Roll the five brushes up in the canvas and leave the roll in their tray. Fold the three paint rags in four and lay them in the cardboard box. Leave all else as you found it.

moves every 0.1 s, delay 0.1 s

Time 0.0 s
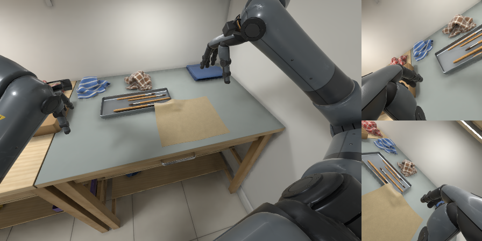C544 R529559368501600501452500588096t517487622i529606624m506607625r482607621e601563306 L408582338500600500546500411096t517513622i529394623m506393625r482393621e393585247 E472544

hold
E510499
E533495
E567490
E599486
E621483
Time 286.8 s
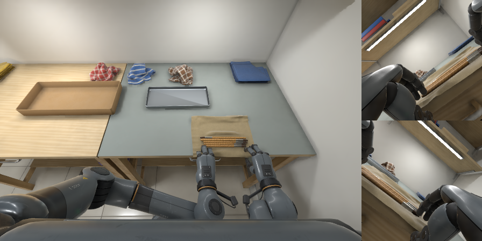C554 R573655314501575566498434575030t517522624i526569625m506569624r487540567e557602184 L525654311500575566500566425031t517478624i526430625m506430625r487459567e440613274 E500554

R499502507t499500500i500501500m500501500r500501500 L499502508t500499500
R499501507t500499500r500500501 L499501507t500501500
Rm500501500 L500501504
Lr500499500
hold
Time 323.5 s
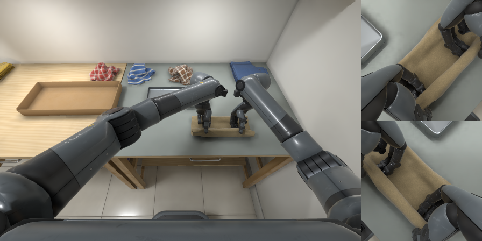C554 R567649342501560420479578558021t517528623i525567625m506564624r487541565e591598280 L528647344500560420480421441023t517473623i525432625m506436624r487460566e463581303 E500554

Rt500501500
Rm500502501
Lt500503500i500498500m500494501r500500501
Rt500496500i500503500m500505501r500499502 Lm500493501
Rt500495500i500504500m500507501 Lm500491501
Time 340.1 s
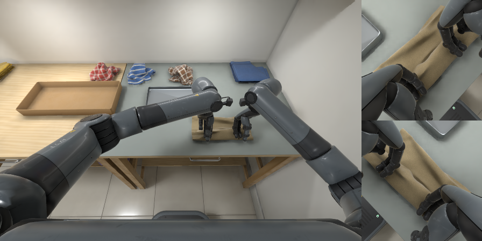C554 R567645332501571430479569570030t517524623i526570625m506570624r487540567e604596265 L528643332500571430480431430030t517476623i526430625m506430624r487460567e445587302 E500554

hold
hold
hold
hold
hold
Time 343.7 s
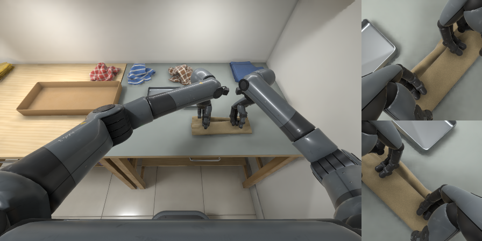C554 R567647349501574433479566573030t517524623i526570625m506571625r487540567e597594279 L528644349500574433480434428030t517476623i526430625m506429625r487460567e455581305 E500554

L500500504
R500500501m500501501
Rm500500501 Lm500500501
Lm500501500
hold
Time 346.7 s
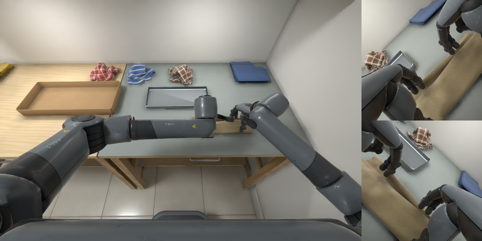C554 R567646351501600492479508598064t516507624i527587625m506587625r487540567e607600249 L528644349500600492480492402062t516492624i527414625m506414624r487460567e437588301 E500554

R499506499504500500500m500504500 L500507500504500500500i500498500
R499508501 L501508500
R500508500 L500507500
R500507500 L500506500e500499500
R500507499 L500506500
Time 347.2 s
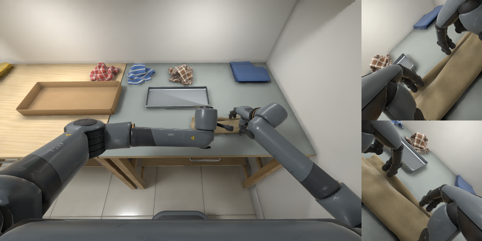C554 R567650351501600501479499598078t516499624i528594625m506594625r487540567e606602244 L528648348500600501480501402072t516497624i528409625m506409624r487460567e437590299 E500554

R500507500 L500506500
R500506500501500500500 L500507500501500500500
R500504501 L500504500
hold
hold
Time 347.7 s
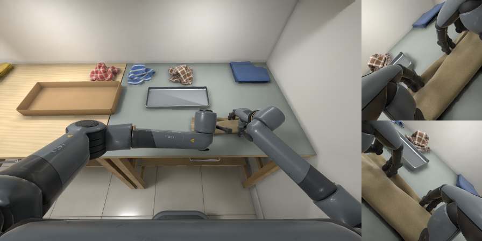C554 R567653351501600502479498598078t516499624i528594625m506594625r487540567e605603243 L528651349500600502480502402072t516497624i528409625m506409624r487460567e438590299 E500554

L500500500
R500500499t500501500i500499500m500499500 Lt500499500
R500500498t501503500m500498500 L500500499i500501500m500501500
R500499498t500501500 L500499498501500500500i500502500m500502500
R500499497501500500500t500501500 L500499497t501495500m500503500r500500499
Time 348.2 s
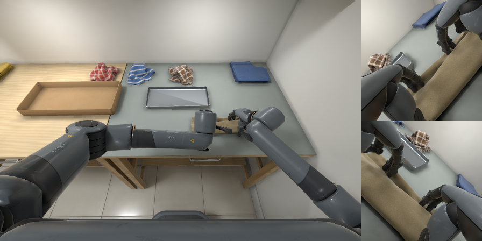C554 R567653351501600502479498598077t517500624i528594625m506593625r487540567e605603243 L528651348500600502480502402071t516497624i528409625m506409624r487460567e438590299 E500554

R500499497t500506500i500497500m500496500r500500498 L500499497501500500500t501490500i500504500m500505500r500500497
R500500497t500502500i500496500m500498500r500500501 L500500497t500498500i500502500m500502500r500501500
R500500497t500502500i500499500m500498500r500501500 L499501497t500497500i500503500m500502500r500500501
R500500496i500499500m500498500r500500501 L499501497t500493500i500505500m500505500r500500499
R500500496t500503500i500496500m500496500 L500501496t500487499i499508500m500508499r500500497
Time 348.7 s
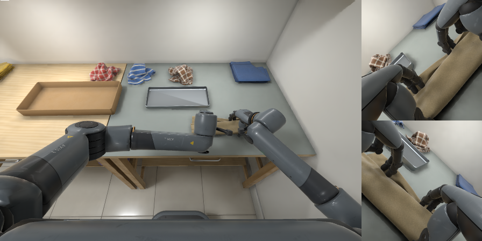C554 R567653350501600503479498598070t517504624i528591625m506590625r487540567e605603241 L528651347500600503480503402062t517491624i527413625m506413624r487460566e437591299 E500554

R500501496m500496500 L500500496t500487499i499508500m500508499r500500497
R500501496t500503500i500496500m500495500 L500500496t500490499i499508500m500507500r500500497
R500500497t500503500i500496500 L500501496t500497500i499506500m500503500r500500497
R500500497t500499500i500496500m500495500 L500502496t500498500i499506500m500503500r500500497
R500500496i500496500 L500501497t500498500i500505500m500503500
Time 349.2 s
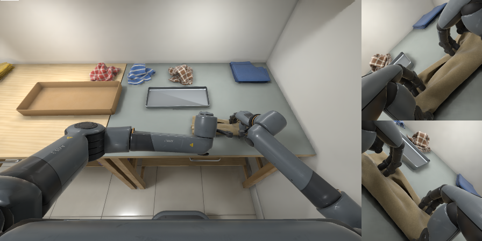C554 R567653348501600503479497598061t517508624i527586625m506584625r487540567e605603240 L528651345500600503480503402040t517478623i526421625m506423624r487460562e437592298 E500554

R500500496i500496500m500495500 L499500497t500498500r500499498
R500500496i500495500 L499500497t500501500m500501500r500500501
R500500496t500499500i500495500m500495500 L499500497t500503500r500500505
R500500497i500495500 Lt500504501m500499501r500501506
R500501497i500495500m500495500 L500500498t500501501i500502500m500502501r500500505
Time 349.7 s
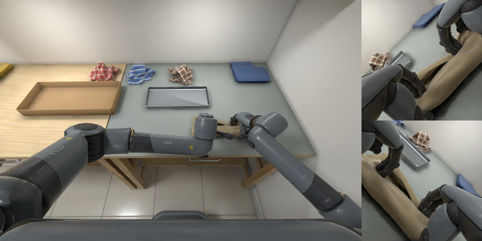C554 R567653346501600503479497598057t517506624i527580625m506578625r487540567e606602238 L528651344500600503480503402037t517478623i526425625m506426624r487460561e436592298 E500554

R500501496i499495500 L500500497t500496500i500503500m500501500
R500500496t500503500i500499500m500499500 L500500496t501490498i500506499m500504499r500499499
R500500496t500508500i500497499m500497499r500500498 L500501497t501485497i499508498m500506498r500500497
R500500496t500503500i499494500m500497500r500499500 L500501498m500506499
Rt500506500i500495500r500500501 Lt500493499r500500497
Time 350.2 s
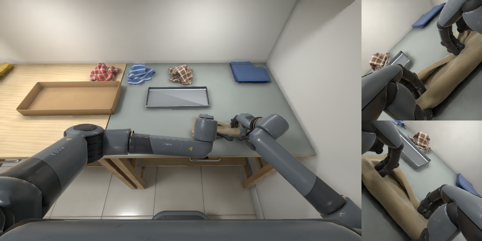C554 R567653344501600503479497598050t517508624i526577625m506574625r487540566e606602236 L528651342500600503480503402027t517473623i526429624m506429624r487459564e436592297 E500554

Rt500510499i500496500r500500501 Lt500499500i500503500m500500501r500500497
Rt500508500i500499500 Li500503500
Rt500505499i500495499m500496499r500500499 Lr500499498
Rt501508499i499491499m500492498r500500497 Lt500501500i500503500
Rt501511498i499490498m500491498 Lr500499500
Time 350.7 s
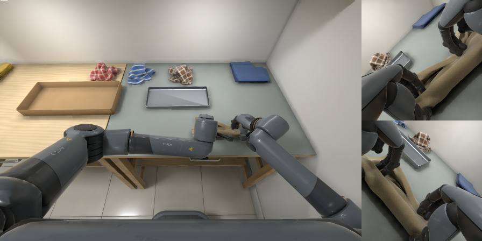C554 R567653344501600503479497598036t517518624i526572625m506570625r487540567e606602236 L528651342500600503480503402025t517471623i526430624m506431624r487459560e436592297 E500554

Rt500508499i499493499r500500497 Lt500501500r500500501
Rt500501500i500496500m500498501r500500497 Li500502500m500499500r500500502
R500501500t500499500r500500497 Lr500501503
Ri500497500m500499501r500501498 Lt500500501
Rt500501500i500496499 Lr500500502
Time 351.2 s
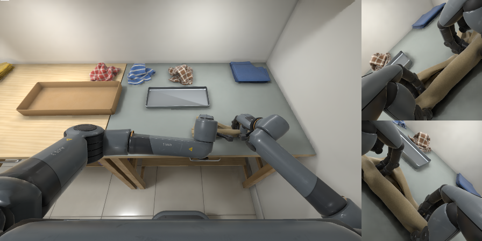C554 R567653344501600503479497598024t517523623i525565625m506562624r487540562e606602236 L528651342500600503480503402028t517474623i526429625m506430624r487459562e436593297 E500554

Ri500497500 Lt500499500
Rr500500501 Lr500500501
Rt500501500 Lr500500501
Rm500499500r500500502
Rr500500502 Lr500500501
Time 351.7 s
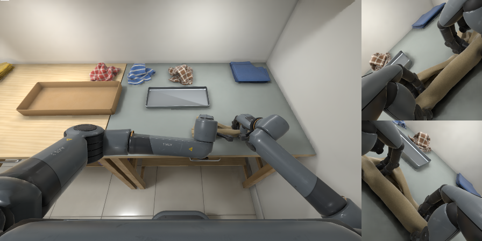C554 R567653344501600503479498598023t517522623i525564625m506561624r487541561e606602236 L528651342500600503480503402029t517475623i526429625m506430624r487459564e436593297 E500554

Rr500500502
hold
Rr500500501
hold
Rr500500501
hold
Rm500501501 Lt500499500
Rt499502501i500501500m500503501r500499501 Lt499500500i500501500r500500502
Rt499503501i500504500m500507501r500499502 Lt500498500i500502500
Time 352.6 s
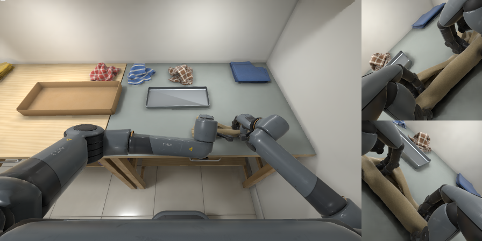C554 R567653344501600503479497598023t517522623i525564625m506561624r487541565e606602236 L528651342500600503480503402029t517475623i526429625m506430624r487459565e436593297 E500554

R499501500t500505501i500503500m500505500 L500500501499500500500t500493499i500505499m500503500r500500499
Rt500505500r500500501 Lt501488497i499507498m500505498r500500497
R499500500t500505499i500500499 L500501501t501487497i499508498m500506498
R500500500t500505499 Lr500500497
Lt501493498m500502500r500500497
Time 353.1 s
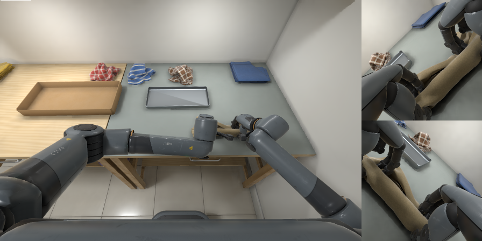C554 R567653343501600503479498598024t517526624i525567625m506566625r487540567e606602236 L528651342500600502481502402022t517470623i526431624m506434623r487459564e436592297 E500554

R500499500498500500500t500501500 L500499500498500500500t500499500i500503500r500500497
R499497500495500500500 L500497500495500500500t500502501i500502500m500499501r500500497
R499496500493500500500 L500496500494500500500t500501501r500499498e500494505
R500495500493500500500t500499500 L500495500493500500500t500498500i500503500m500501501
R500494500493500500500 L500494500493500500500t500496499i500503500m500502500r500499499
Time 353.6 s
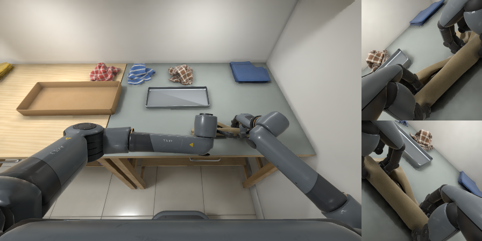C554 R567652343501600497479504598022t517528624i525567624m506566625r487540567e607601238 L528650342500600496481496402016t517467622i525435624m506435623r487459560e436591298 E500554

R500494499493500500500 L500494499493500500500t500499500i500502500m500501500
R500495498493500500500 L500495498493500500500
R500496497494500500500 L500496497494501500500t500502501r500500501
R500497497494500500500 L501496497494500500500r500501502
R500497497494500500500 L500497497494500500500t500502500r500501503
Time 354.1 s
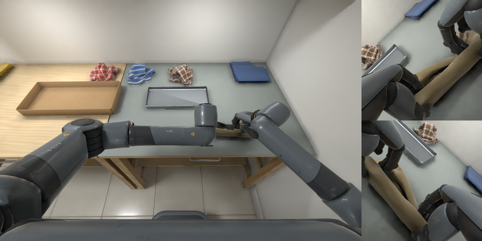C554 R567650341501599484479516597023t517527624i525567624m506566625r487540567e608599244 L528648341500599484480484403014t517467623i525436624m506436624r487458559e436589300 E500554

R500497497494500500500 L500497497495500500500t500501500r500501503
R500498497494500500500 L500497497495500500500r500500503
R500498497495500500500 L500497496494500500500m500499501r500500502
R500497497495500500500 L500498496494500500500t500501501r500500502
R500497496494500500500 L500498497495500500500i500499500
